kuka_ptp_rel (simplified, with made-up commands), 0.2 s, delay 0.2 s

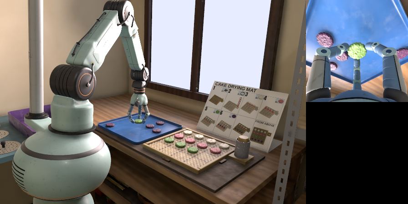R joints -20 38 108 -2 29 -80, 441 170 876, -1 1 -100, -22 98 1, 46, tips 0 -30 147, 27 15 147, -27 15 147. Torso joints 315. Base. Camera -440 -858 1349, 67 70 -26, 73 -69 2

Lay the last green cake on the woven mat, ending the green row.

PTP_REL {A1 5.49, A2 -0.91, A3 2.08, A4 -0.21, A5 -1.37, A6 -8.84}
GRIP(31.0)
